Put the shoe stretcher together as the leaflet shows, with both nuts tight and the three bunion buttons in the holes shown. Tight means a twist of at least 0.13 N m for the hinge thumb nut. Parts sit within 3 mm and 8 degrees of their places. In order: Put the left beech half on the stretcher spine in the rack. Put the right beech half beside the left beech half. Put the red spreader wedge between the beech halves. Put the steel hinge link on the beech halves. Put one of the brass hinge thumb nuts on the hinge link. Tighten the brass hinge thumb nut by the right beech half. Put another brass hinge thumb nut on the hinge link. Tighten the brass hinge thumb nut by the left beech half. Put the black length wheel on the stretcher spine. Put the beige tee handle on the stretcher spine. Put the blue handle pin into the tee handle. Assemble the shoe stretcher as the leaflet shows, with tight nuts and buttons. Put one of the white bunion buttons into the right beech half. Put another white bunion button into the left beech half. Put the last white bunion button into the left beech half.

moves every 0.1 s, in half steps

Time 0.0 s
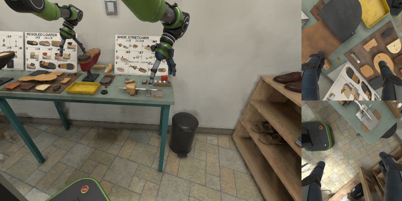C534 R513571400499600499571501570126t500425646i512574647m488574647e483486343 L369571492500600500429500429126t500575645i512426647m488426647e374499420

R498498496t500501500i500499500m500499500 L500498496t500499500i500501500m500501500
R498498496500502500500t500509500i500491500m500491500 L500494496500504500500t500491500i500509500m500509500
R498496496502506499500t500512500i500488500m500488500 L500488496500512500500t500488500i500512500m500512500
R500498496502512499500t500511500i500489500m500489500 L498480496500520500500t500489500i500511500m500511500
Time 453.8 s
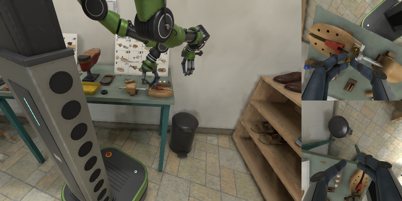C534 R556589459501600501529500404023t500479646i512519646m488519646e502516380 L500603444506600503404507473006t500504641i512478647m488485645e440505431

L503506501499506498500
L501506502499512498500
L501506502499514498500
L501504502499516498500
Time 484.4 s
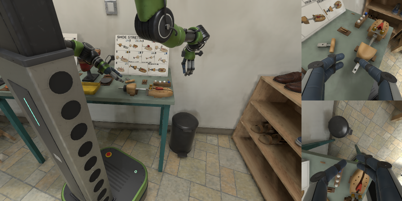C534 R556589459501600501529500404023t500479646i512519646m488519646e502516380 L454597449561572532546499411035t500526645i512474646m488473646e368510389

L504486527484462508500t500501500i500499500m500501500
L505488529481462507500i500499500
L505488531481462507500
L506492532481462507500
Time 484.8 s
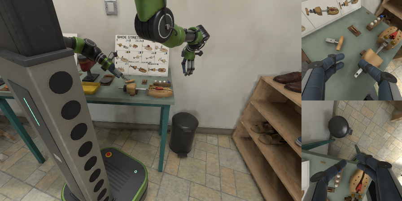C534 R556589459501600501529500404023t500479646i512519646m488519646e502516380 L454595454549579536566493425035t500527645i512474646m488475646e366510391

L506494532483462506500
L506496532483462506500
L504498533483464506500
L504500533481464507500
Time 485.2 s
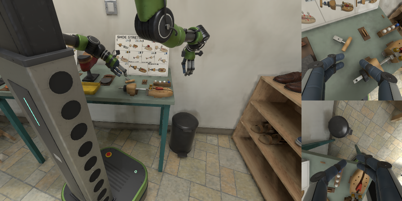C534 R556589459501600501529500404023t500479646i512519646m488519646e502516380 L455594460538585537582488444036t500527645i512474646m488474646e366511394

L504502533481462507500
L505502535481462507500
L505502535481462507500
L505504535481462507500
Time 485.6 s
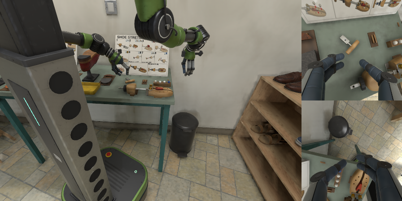C534 R556589459501600501529500404023t500479646i512519646m488519646e502516380 L456595467526591533593486466036t500527645i512474646m488474646e370513398

L507504534482462504500
L507508534482462504500
L504510533482462504500
L503512534481462507500
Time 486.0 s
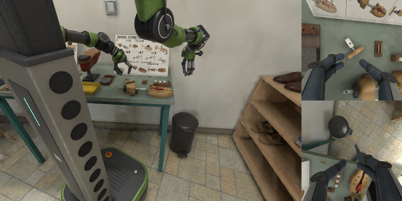C534 R556589459501600501529500404023t500479646i512519646m488519646e502516380 L457597473516595527599486491036t500527645i512474646m488474646e374515403

L502514532481464507500
L504516531480464505500
L505518529482462504500
L504520527482462504500
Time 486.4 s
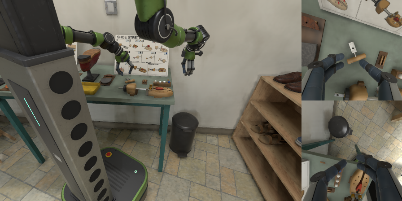C534 R556589459501600501529500404023t500479646i512519646m488519646e502516380 L458600479507598518598490515036t500527645i512474646m488474646e380517408

L504522527482462504500
L503524525482462504500
L501524522484464503500
L502524519485468505500
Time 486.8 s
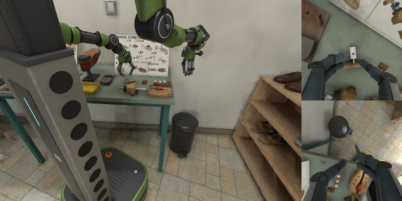C534 R556589459501600501529500404023t500479646i512519646m488519646e502516380 L458604484502600507592495538036t500527645i512474646m488474646e386518414

L501520517488474503500
L501516513490480502500
hold
L498504501498494501500
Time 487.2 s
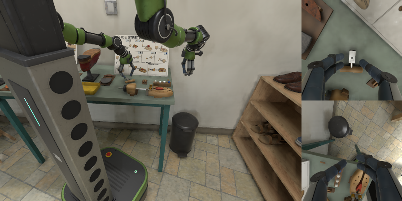C534 R556589459501600501529500404023t500479646i512519646m488519646e502516380 L459608486500600501586500551036t500527645i512474646m488474646e390518418

L499500498
hold
hold
hold
hold
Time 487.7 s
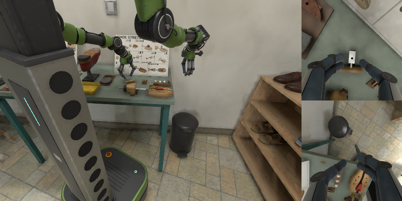C534 R556589459501600501529500404023t500479646i512519646m488519646e502516380 L459608486500600501586500551036t500527645i512474646m488474646e390518418

L498504501
L498510501
L497512499
L499512498
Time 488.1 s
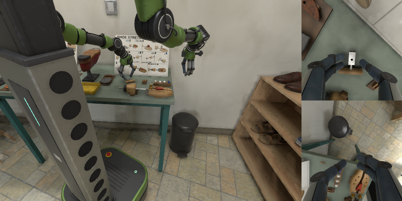C534 R556589459501600501529500404023t500479646i512519646m488519646e502516380 L459609486499600501586500551036t500527645i512474646m488474646e390518419

L499512498
L499514498
L499512498
L500510500
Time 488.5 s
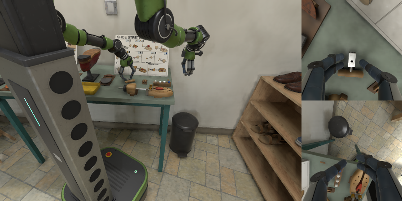C534 R556589459501600501529500404023t500479646i512519646m488519646e502516380 L459612486500600501586500551036t500527645i512474646m488474646e391518420

L500508500
L500508500
L499506498
hold
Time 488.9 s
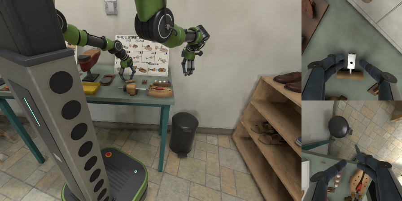C534 R556589459501600501529500404023t500479646i512519646m488519646e502516380 L459613486500600501586500551036t500527645i512474646m488474646e392518421

hold
L497500499
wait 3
Lt500494500i500506500m500506500
L499498498t500489500i500511500m500511500
Lt500489500i500511500m500511500
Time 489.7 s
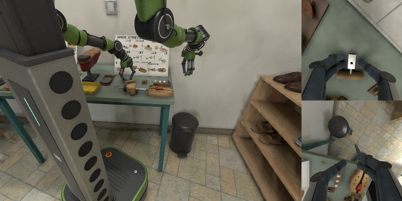C534 R556589459501600501529500404023t500479646i512519646m488519646e502516380 L459614486500600501586500551027t500523645i512478646m488479646e392518421

Lt500497500i500501500m500501500
Lt500494498i500505499m500505499
Lt500488495i500510497m500509497
Lt500481492i500516495m500515495
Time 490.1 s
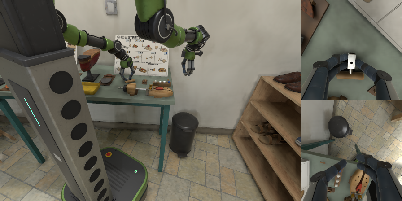C534 R556589459501600501529500404023t500479646i512519646m488519646e502516380 L459614486500600501586500551014t500516644i512484646m488484646e392518420

Li500514495
Lm500513495
hold
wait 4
L497496499
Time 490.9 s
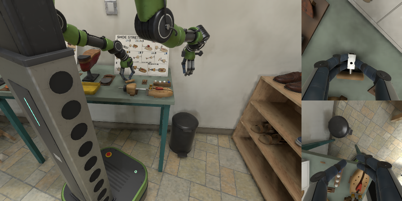C534 R556589459501600501529500404023t500479646i512519646m488519646e502516380 L459614486500600501586500551012t500514644i512485646m488485646e392518420

L497492499
L497486499
L499482498
L498478496
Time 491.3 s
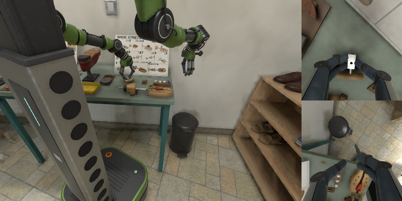C534 R556589459501600501529500404023t500479646i512519646m488519646e502516380 L459611486500600501586500551012t500514644i512485646m488485646e391518420

L497476495
L496472491
L498472490
L498480492
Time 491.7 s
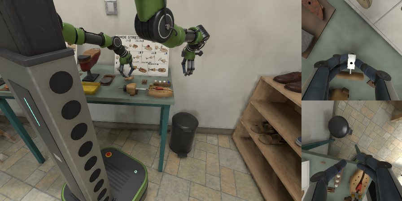C534 R556589459501600501529500404023t500479646i512519646m488519646e502516380 L459607485500600501586500551012t500514644i512485646m488485646e389518417

hold
hold
hold
L497498493500506500500
L494496487500514500500
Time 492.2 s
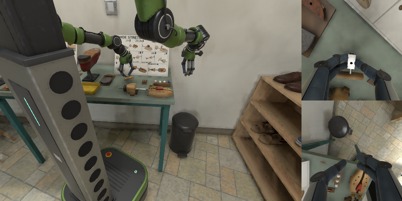C534 R556589459501600501529500404023t500479646i512519646m488519646e502516380 L458606484499600501587500550012t500514644i512485646m488485646e388518417

L490496478500524500500
L488494475500530500500
L484494470500536500500
L483494468500538500500
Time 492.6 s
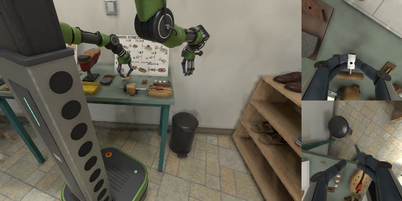C534 R556589459501600501529500404023t500479646i512519646m488519646e502516380 L456605480499600501595500532012t500514644i512485646m488485646e386518414

L483494464498540501500t500485494i500514494m500514495
L483494464498542501500
L481492465498542501500
L480494465500542500500
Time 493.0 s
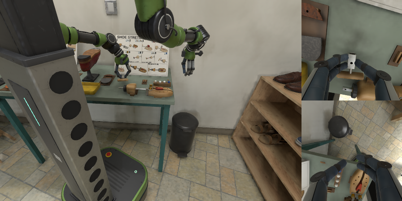C534 R556589459501600501529500404023t500479646i512519646m488519646e502516380 L453604473499600501600501507012t500515644i512485646m488485646e384518411

L480494467500542500500
L480494465500542500500
L479496468501542502500
L479496470501542502500
